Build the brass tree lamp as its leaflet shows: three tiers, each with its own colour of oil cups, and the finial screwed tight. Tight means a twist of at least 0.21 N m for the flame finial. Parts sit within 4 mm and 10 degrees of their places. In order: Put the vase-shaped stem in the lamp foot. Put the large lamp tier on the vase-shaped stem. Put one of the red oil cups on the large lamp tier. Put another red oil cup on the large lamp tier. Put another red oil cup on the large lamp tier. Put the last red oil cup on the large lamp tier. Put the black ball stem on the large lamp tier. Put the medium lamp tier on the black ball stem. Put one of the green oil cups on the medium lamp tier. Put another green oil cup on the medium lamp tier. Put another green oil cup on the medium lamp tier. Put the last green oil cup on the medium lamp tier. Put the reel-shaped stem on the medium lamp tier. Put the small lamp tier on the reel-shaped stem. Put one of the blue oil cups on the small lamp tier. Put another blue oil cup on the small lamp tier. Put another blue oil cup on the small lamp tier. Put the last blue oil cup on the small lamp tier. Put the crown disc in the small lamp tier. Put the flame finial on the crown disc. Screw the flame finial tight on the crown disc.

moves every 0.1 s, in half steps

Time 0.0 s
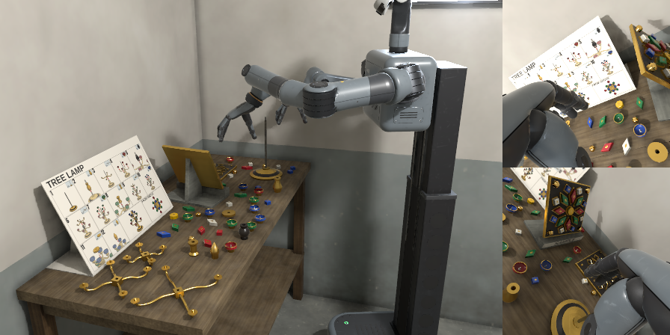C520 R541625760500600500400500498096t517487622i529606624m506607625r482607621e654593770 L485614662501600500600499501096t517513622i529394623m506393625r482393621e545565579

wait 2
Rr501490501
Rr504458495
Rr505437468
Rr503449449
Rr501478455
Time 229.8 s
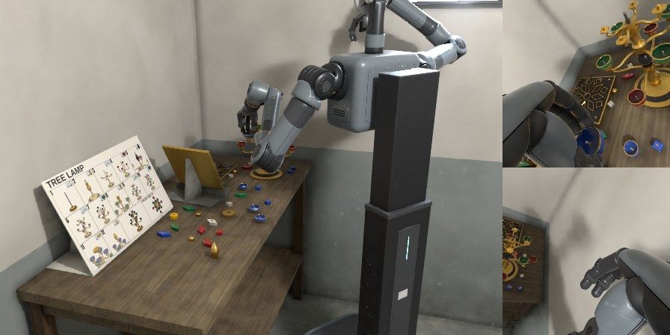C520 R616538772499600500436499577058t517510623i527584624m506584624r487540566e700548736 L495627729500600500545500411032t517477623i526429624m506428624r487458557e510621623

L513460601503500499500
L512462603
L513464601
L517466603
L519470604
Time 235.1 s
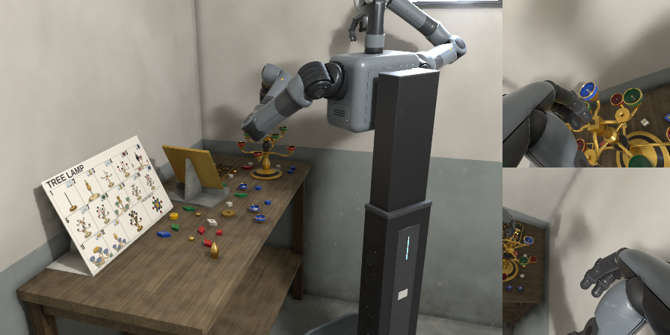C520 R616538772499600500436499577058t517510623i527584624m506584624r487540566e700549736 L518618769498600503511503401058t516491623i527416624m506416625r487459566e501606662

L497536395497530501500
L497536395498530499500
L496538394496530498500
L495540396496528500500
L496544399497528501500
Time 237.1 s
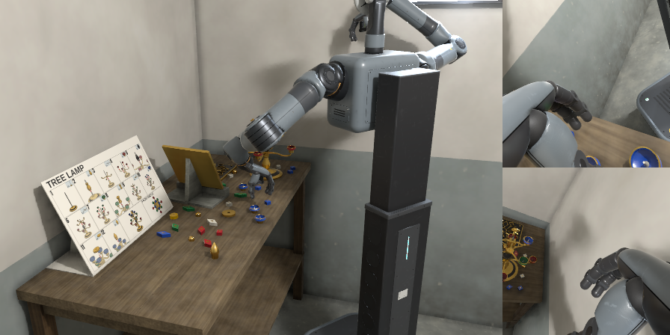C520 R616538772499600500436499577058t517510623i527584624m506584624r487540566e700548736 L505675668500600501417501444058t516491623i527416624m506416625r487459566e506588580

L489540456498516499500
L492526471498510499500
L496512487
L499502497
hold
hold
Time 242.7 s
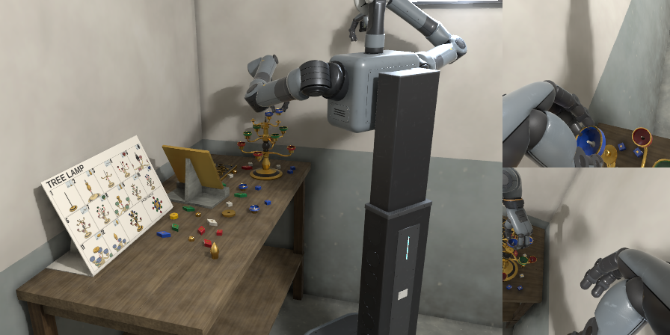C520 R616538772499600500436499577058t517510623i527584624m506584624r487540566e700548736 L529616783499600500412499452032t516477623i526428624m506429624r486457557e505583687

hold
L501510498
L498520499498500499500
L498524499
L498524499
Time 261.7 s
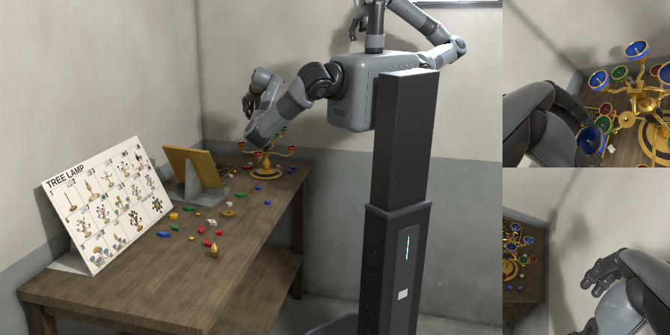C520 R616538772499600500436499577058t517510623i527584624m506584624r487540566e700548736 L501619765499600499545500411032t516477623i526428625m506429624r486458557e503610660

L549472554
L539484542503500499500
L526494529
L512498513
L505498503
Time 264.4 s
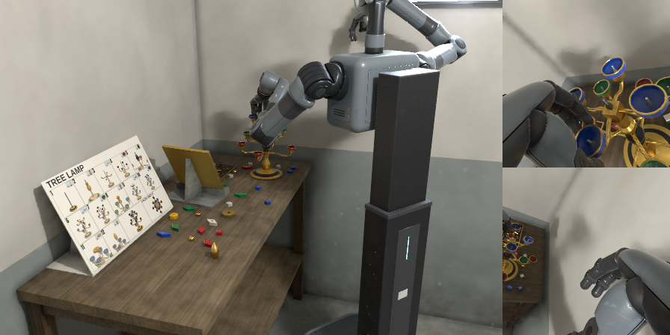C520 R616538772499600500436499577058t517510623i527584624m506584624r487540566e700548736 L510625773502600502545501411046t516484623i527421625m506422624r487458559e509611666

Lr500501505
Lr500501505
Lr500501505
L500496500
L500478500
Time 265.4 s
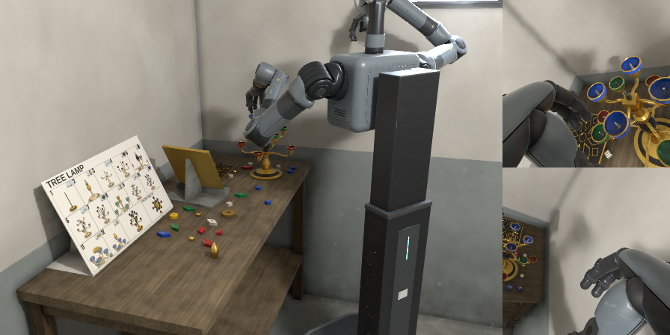C520 R616538772499600500436499577058t517510623i527584624m506584624r487540566e700548736 L504615761501600502545502411058t517490623i527416624m506416624r487460566e504610661

L463536400t500505500i500495500m500495500
L471548402t500505500
L479556406497500501500
L481560409
L483562410
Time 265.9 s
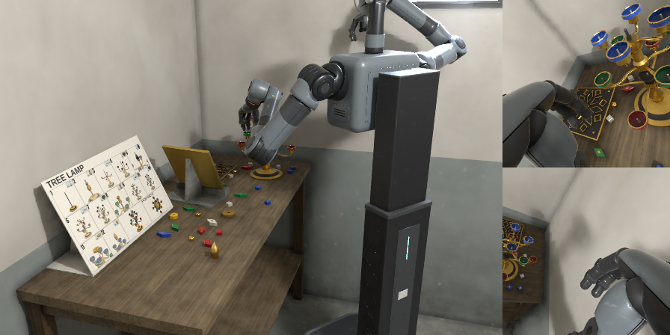C520 R616538772499600500436499577058t517510623i527584624m506584624r487540566e700548736 L496629736501600502545502411067t517495623i527411624m506412624r487460566e504618632

L481564409497500501500
L481566409
L483566410
L482566412
L478566415497500501500
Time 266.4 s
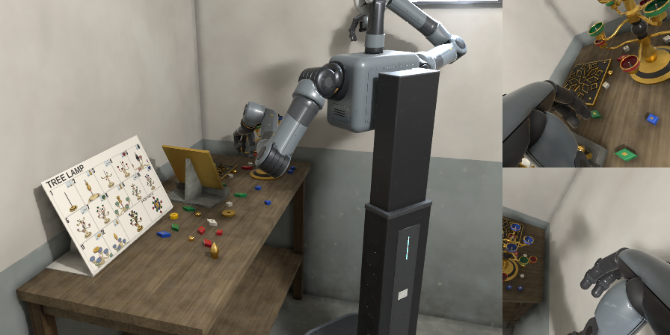C520 R616538772499600500436499577058t517510623i527584624m506584624r487540566e700548736 L491647711501600501545501411067t517495623i527411624m506412624r487460566e513617603

L475568417
L472570418
L468570418
L464570421
L460572425497500501500
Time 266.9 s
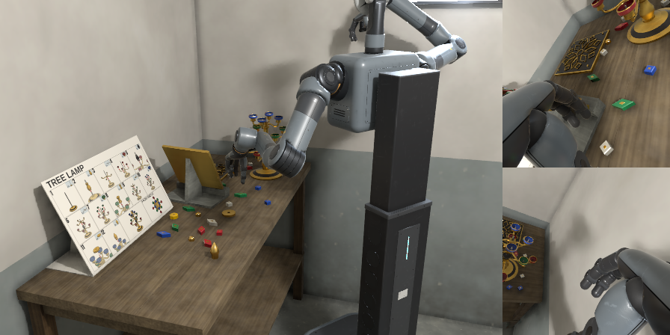C520 R616538772499600500436499577058t517510623i527584624m506584624r487540566e700548736 L482667689500600501545500411067t517495623i527411624m506412624r487460566e523610584

L458572429
L458566438
L461556449
L469542464
L479530476
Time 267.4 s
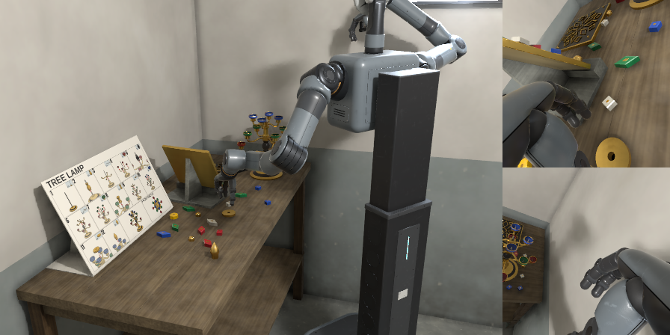C520 R616538772499600500436499577058t517510623i527584624m506584624r487540566e700548736 L472682675500600500546500411067t517495623i527411624m506412624r487460566e524606579

L488516487
hold
hold
hold
L504510502
L507522504500502500500
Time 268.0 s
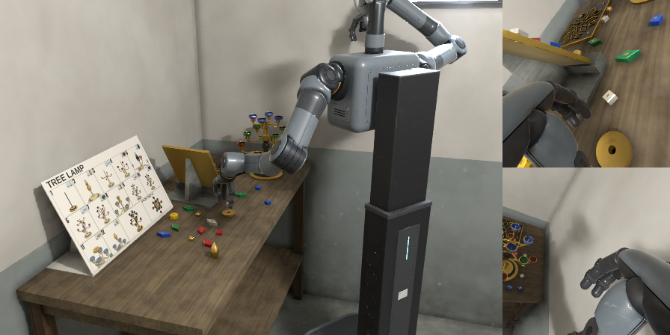C520 R616538772499600500436499577058t517510623i527584624m506584624r487540566e700548736 L471684675500600500546500411067t517495623i527411624m506412624r487460566e524606580

L510532503
L510538503
L508536502
L504530502t500496500i500504500m500503500
L502522501t500490500i499510500m500508500
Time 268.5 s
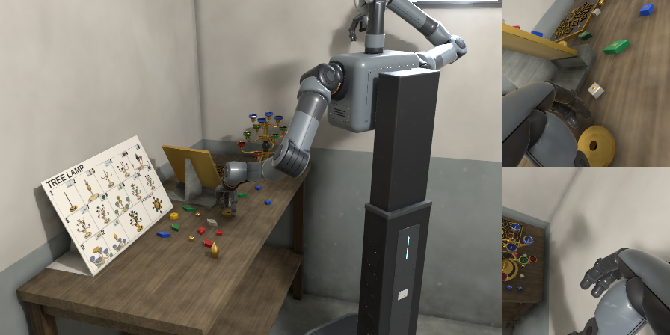C520 R616538772499600500436499577058t517510623i527584624m506584624r487540566e700548736 L473693675500600500545500411066t517495623i527412624m506412624r487460566e526610583

L500514500t500487500i499513500m500512500
L500508500t500497500i500502500m500501500
Lt501490499i500503500m500503499r500500499
Lt501480497i499508499m500507498r500500497
Lt502473495i499513499m500512498
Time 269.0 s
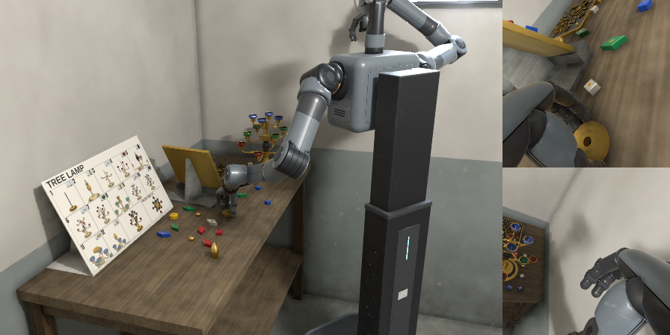C520 R616538772499600500436499577058t517510623i527584624m506584624r487540566e700548736 L473695675500600500545500411047t517483623i527421624m506420624r487460565e526611583

Li499513498r500500497
Lt502473493i499516497m500515497r500500497
Lt502472493i499516497r500500497
Lt503472493r500500497
Lr500500497
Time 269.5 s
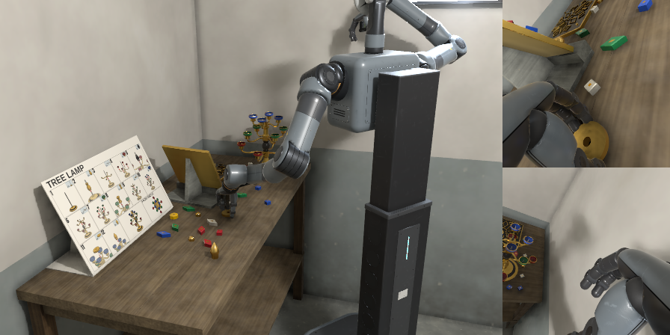C520 R616538772499600500436499577058t517510623i527584624m506584624r487540566e700548736 L473695675500600500545500411045t516483623i526422624m506421624r487460560e526611583

hold
L500496500
L500478500r500499499
L501456503
L503432511
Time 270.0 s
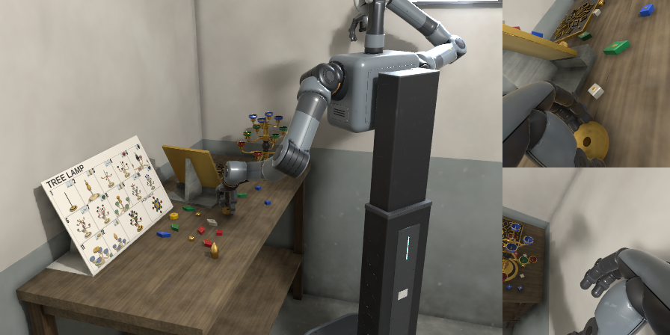C520 R616538772499600500436499577058t517510623i527584624m506584624r487540566e700548736 L473690676500600500545500411045t516483623i526422624m506421624r487459558e526609582

L510418521r500499499
L515410537
L520410548
L524412559
L526416567
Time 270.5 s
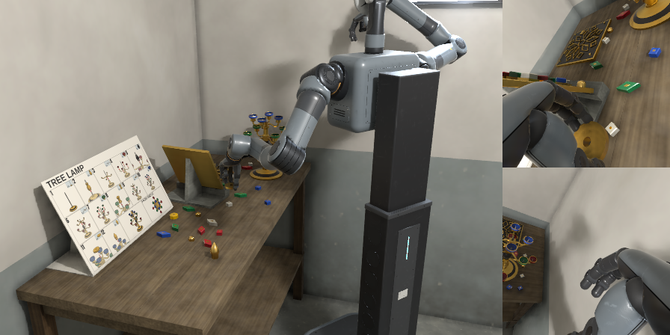C520 R616538772499600500436499577058t517510623i527584624m506584624r487540566e700548736 L478667686500600500545500411045t516483623i526422624m506421624r487458557e522607582

L529420571500498500500
L531424572
L531426575
L531428576
L530430578
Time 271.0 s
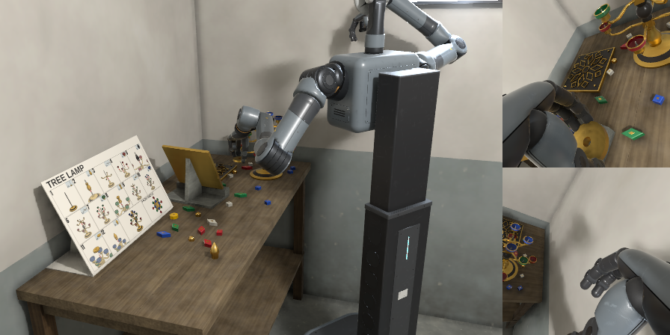C520 R616538772499600500436499577058t517510623i527584624m506584624r487540566e700548736 L486646706500600500545500411045t516483623i526422624m506421624r487458557e512612596

L531432579
L533432580
L532434582503500499500
L531436583
L533440584
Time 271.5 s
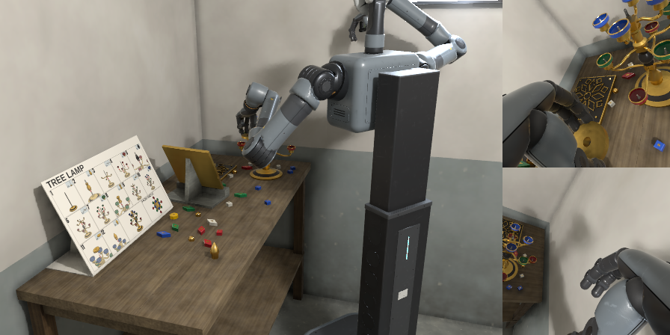C520 R616538772499600500436499577058t517510623i527584624m506584624r487540566e700548736 L495628728500600500545500411045t516483623i526422624m506421624r487458557e502615622

L534444587
L532448591
L533452593501500498500
L532460595
L533470598
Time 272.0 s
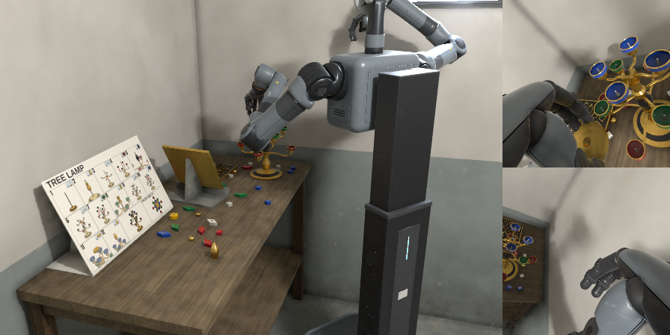C520 R616538772499600500436499577058t517510623i527584624m506584624r487540566e700548736 L504615753500600499545499411045t516483623i526422624m506421624r487458557e500610652

L531482601
L530498603
L527510601
L524516593
L520516580t505472493r500499499
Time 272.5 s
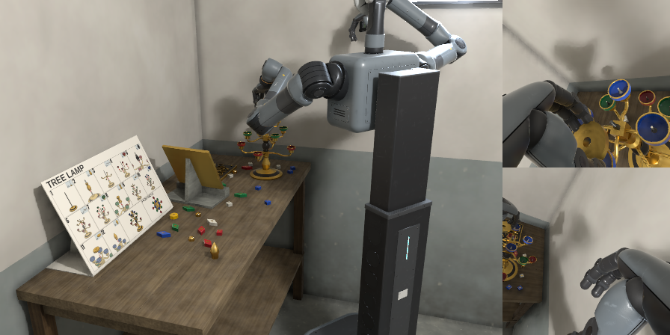C520 R616538772499600500436499577058t517510623i527584624m506584624r487540566e700548736 L512615780500600499545499411045t516483623i526422624m506421624r487458557e507601676

L515520555
L508522533
L503516513
hold
hold
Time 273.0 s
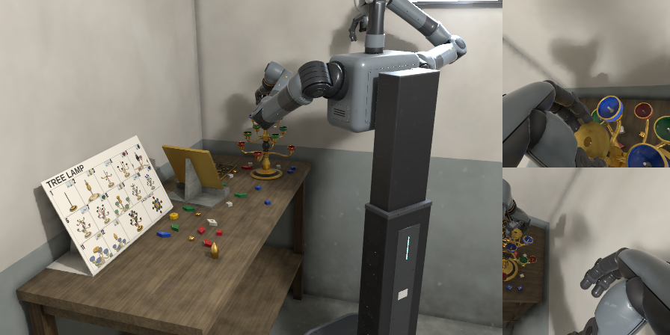C520 R616538772499600500436499577058t517510623i527584624m506584624r487540566e700548736 L515619789500600500545500411045t519483624i526422624m506421624r486457556e511599681

Lt501472493
hold
L498504499
L499508497
L500510496
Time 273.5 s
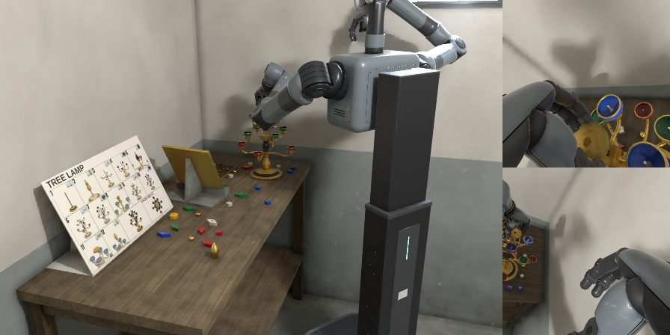C520 R616538772499600500436499577058t517510623i527584624m506584624r487540566e700548736 L514620789500600500545500411045t517483624i526422624m506421624r486457556e510600681

L500510496
L501510498
L500510500
L500510500
L501510498
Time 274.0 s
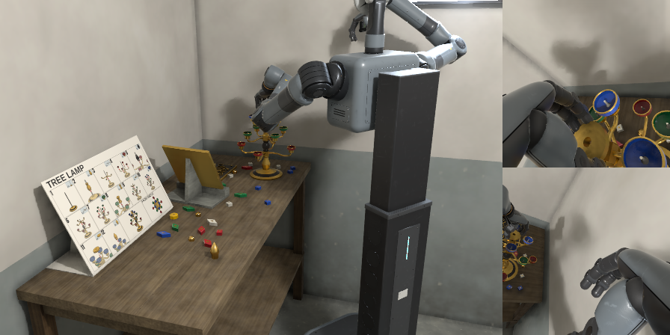C520 R616538772499600500436499577058t517510623i527584624m506584624r487540566e700548736 L514623788500600500545500411045t517483624i526422624m506421624r486457556e511601680

L501510498
L500510500
L500510500
L501510498
L501510498
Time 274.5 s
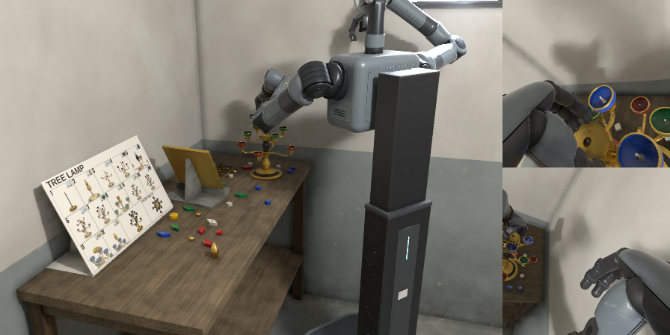C520 R616538772499600500436499577058t517510623i527584624m506584624r487540566e700548736 L514626788500600500545500411045t517483624i526422624m506421624r486457556e511602679

L500508500
L500508500
L500510500
L500510500
hold
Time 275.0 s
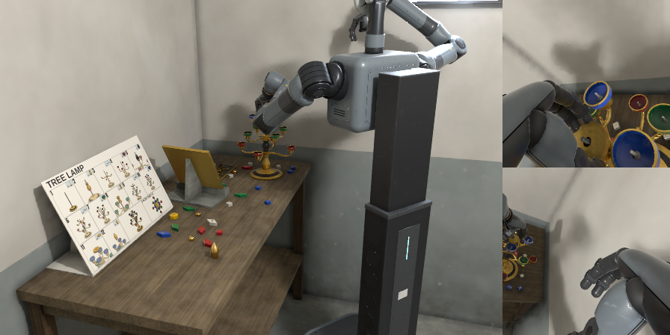C520 R616538772499600500436499577058t517510623i527584624m506584624r487540566e700548736 L515628788500600500545500411045t517483624i526422624m506421624r486457556e512603679

hold
Lt501481496i499510499m500510498
L498498499t500496500i500502500m500502500
Lt500501500i500499500m500499500
Lt500501500i500499500m500499500
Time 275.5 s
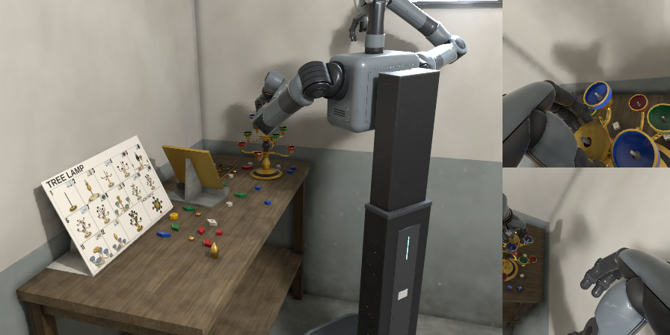C520 R616538772499600500436499577058t517510623i527584624m506584624r487540566e700548736 L515628788500600500545500411048t517485624i527421625m506420625r486457556e512603679

Lt500501500i500498500m500498500
L501500498t500502500i500498500m500498500
Lt500508500i501493500m500493500r500501503
Lt500511500i501490500m500490500r500501505
Lt500508500i501493500m500494500r500501505
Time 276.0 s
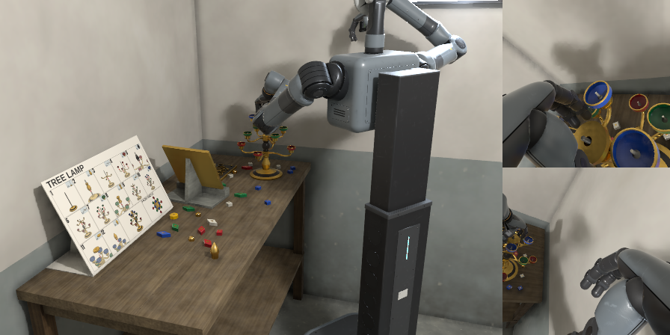C520 R616538772499600500436499577058t517510623i527584624m506584624r487540566e700548736 L515628788500600500545500411066t517494624i527412625m506411625r487458560e512603679

Li500498500r500501505
L500488500m500501500r500501505
L500468500r500501505e490486506
L493454487498496499500
L479448467499488497500
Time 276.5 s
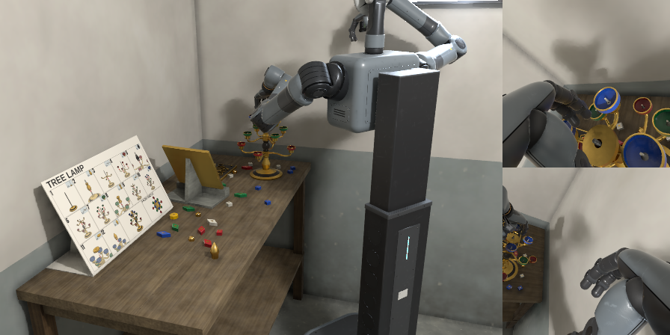C520 R616538772499600500436499577058t517510623i527584624m506584624r487540566e700548736 L514621786500600500547499412068t517496624i527411625m506411625r487460566e510601679

L462456442498482495500
L450474423496480494500
L443490410496480494500
L442498407494480495500
L445502406494478495500
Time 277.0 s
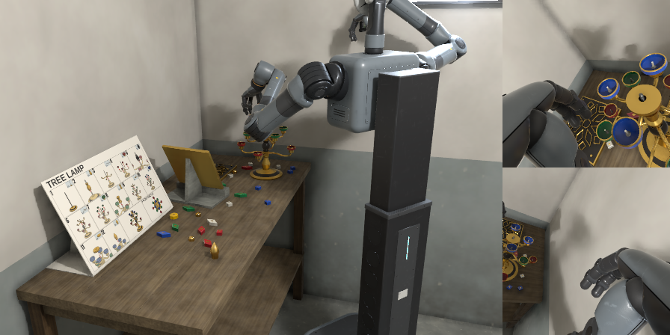C520 R616538772499600500436499577058t517510623i527584624m506584624r487540566e700548736 L500616765506600498562495422068t517496624i527411625m506411625r487460567e503606666

L447506406496478494500e480520429
L453512404496478494500
L459516400494478495500
L463520398494478495500
L466524399494478495500
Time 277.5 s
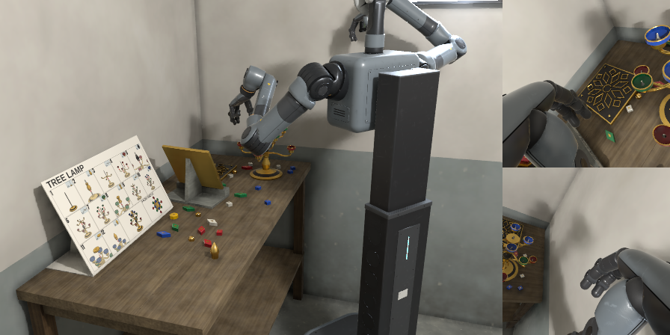C520 R616538772499600500436499577058t517510623i527584624m506584624r487540566e700549736 L488620738512599497577488437068t517496624i527411625m506411625r487460567e501613646

L471526400494478495500
L473528399495478493500
L476530398496480494500
L478532399496480495500
L479532397494478495500e526508414
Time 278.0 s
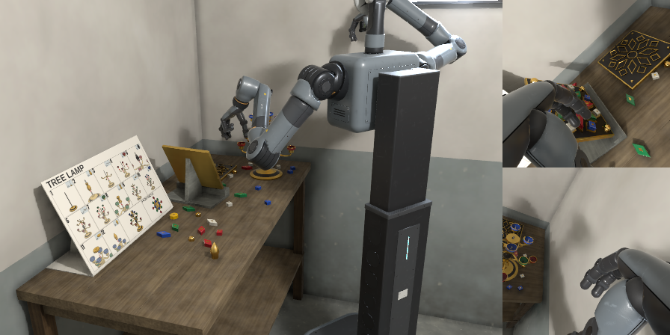C520 R616538772499600500436499577058t517510623i527584624m506584624r487540566e700548736 L481628711519598497587482454068t517496624i527411625m506411625r487460567e506618623

L480532398495478493500
L481534401495478493500
L483534401496478495500
L486534401496480495500
L487536399495480493500
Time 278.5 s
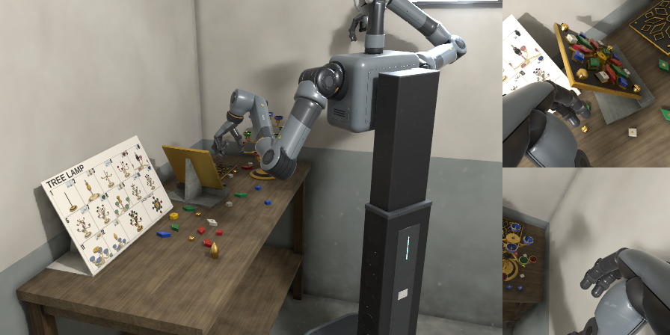C520 R616538772499600500436499577058t517510623i527584624m506584624r487540566e700548736 L477637684525597498593475473068t517496624i527411625m506411625r487460567e518619602

L487536399495478493500
L488536401496478495500
L488536401496480495500
L488538401494480495500e556482448
L488538401495478493500e552480455
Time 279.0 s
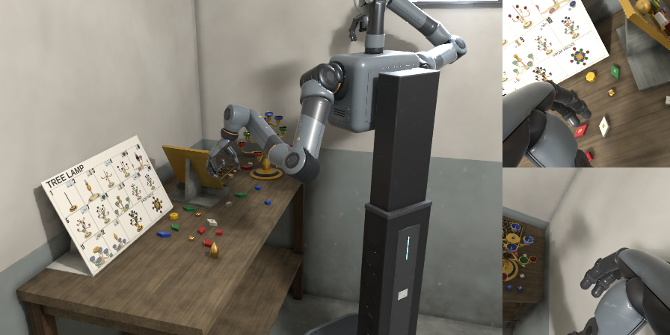C520 R616538772499600500436499577058t517510623i527584624m506584624r487540566e700548736 L473647657531595500595469493068t517496624i527411625m506411625r487460567e534616586

L487536399496478494500
L488536400496480495500
L488538400496480495500
L488538400496478495500
L488536401496478494500
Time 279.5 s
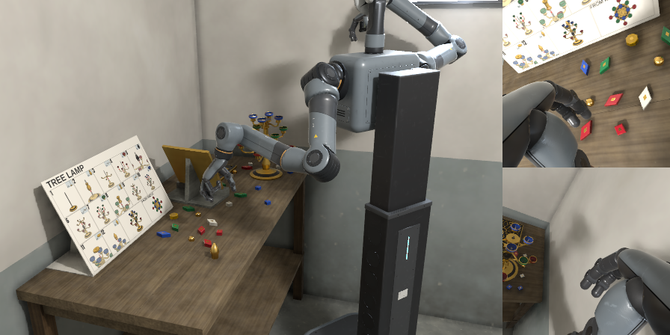C520 R616538772499600500436499577058t517510623i527584624m506584624r487540566e700548736 L470658629536593504592464513068t517496624i527411625m506411625r487460567e548612578

L488536401496480494500
L488538400496480495500
L488538400496478495500
L488536401496478495500e508488488
L488538409496480495500
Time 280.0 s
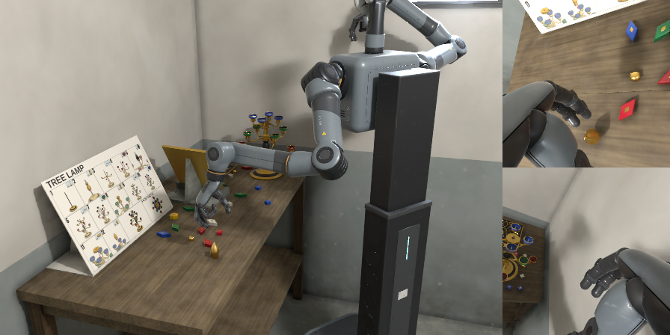C520 R616538772499600500436499577058t517510623i527584624m506584624r487540566e700549736 L466668603540591509585459532068t517496624i527411625m506411625r487460567e554609575

L491540421496482495500
L493540443497486496500
L495536466496490498500
L497524483498494499500
L500510496
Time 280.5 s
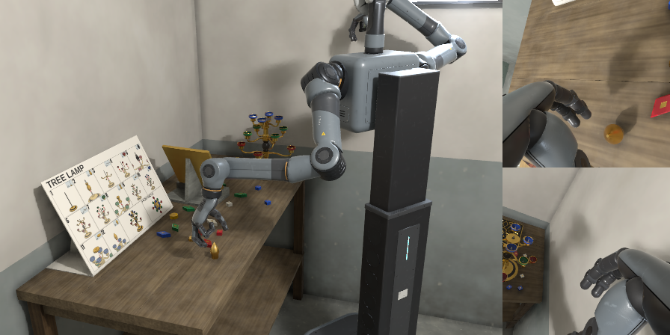C520 R616538772499600500436499577058t517510623i527584624m506584624r487540566e700548736 L465677591542590512580457541068t517496624i527411625m506411625r487460567e553610575

hold
hold
L500500500
L499506502
L497518505
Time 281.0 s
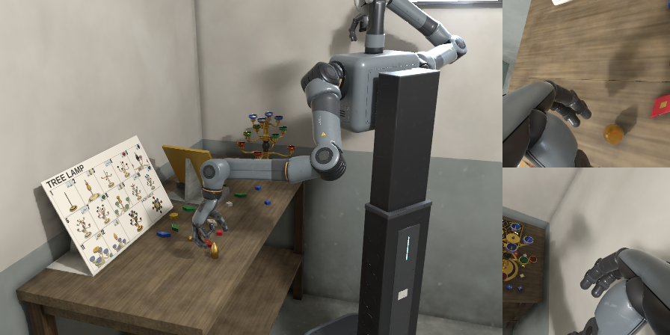C520 R616538772499600500436499577058t517510623i527584624m506584624r487540566e700548736 L465678592542590511580457541068t517496624i527411625m506411625r487460567e553610576

L495530509
L495540513
L496542512t500495500i499506500m500506500
L496536512499500502500t500490500i499511500m500511500
L498528508t500489500i499512500m500512500
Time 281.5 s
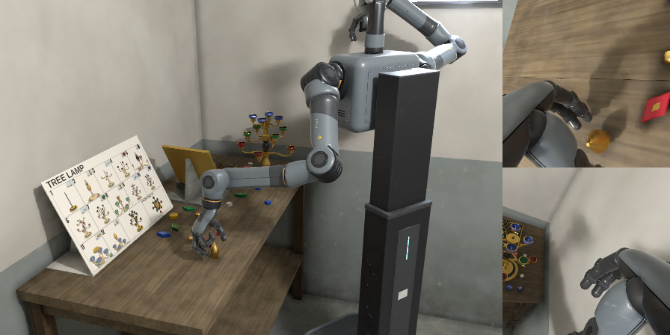C520 R616538772499600500436499577058t517510623i527584624m506584624r487540566e700548736 L464688595541590511581458541054t517489624i527419625m506419625r487460567e551613579

L497520505t500490500i499512500m500512500
L498512504t500491500i499512500m500512500
L499504502t500491500i499512500m500512500
Lt500490500i499506500m500505500
Lt500496500i499506500m500506500
